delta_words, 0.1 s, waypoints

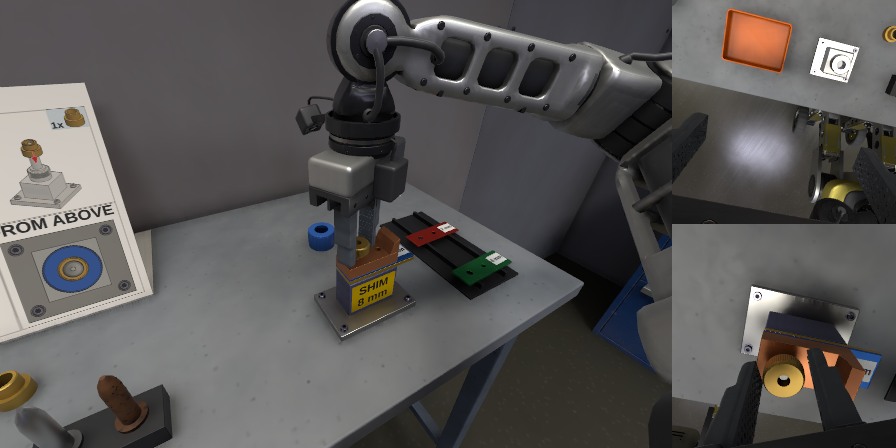R 25 213 283, 0 100 -1, 58 0 81, 36. L -452 -29 -44, 0 100 0, 87 0 49, 110. Base. Head -29 33. Camera 320, 0 54 84, 100 0 0

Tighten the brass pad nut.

R right 0 tipaway 0 L down 1 B500500499 E504500
